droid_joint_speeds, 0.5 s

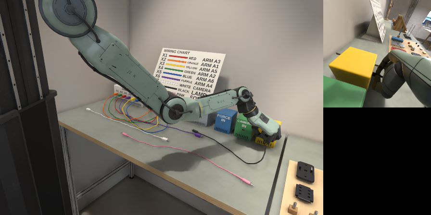R joints -32 40 57 -29 -66 80, 774 354 42, 21 31 -93, 81 -58 -1, 0, tips 21 42 128, 25 66 131, 8 54 76, -14 52 67. Torso joints 662. Base. Camera 351 -508 493, -7 93 -36, 99 9 4

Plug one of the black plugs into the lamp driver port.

[0.02, -0.06, 0.12, 0.02, -0.04, -0.04, 0.99, -0.008, -0.036, 0.018, -0.009, 0.032, 0.022, 0.000, 0.000, 0.000, 0.000, 0.000, 0.000, 0.000, 0.000, 0.000, 0.000]
